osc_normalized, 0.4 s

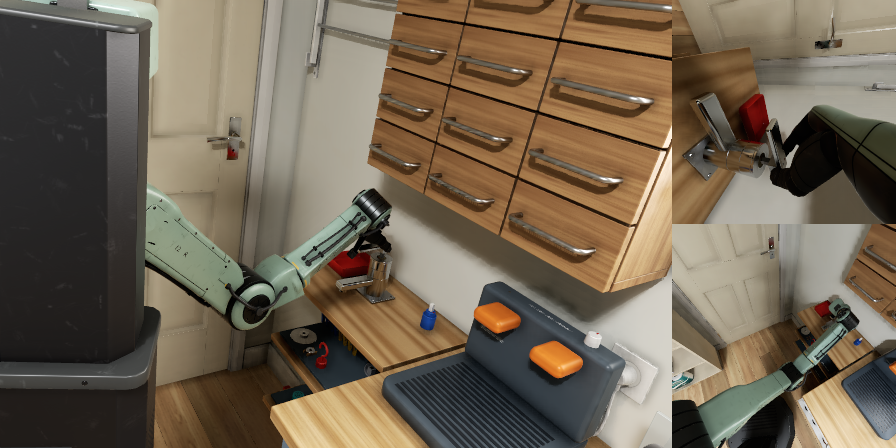R 595 -599 153, 31 -70 -64, 92 40 0, 10, tips 20 35 148, 21 74 150, 8 53 79, -13 50 70. Base. Camera -593 -187 701, 90 -21 -38, -16 -97 16

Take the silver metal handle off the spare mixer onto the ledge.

[-0.002, 0.000, 0.046, 0.000, 0.000, 0.000, 1.00, 0.000, 0.000, 0.000, 0.000, 0.000, 0.000, 0.000, 0.007, -0.011, 0.000, 0.007, -0.010, 0.000, 0.000, 0.000]
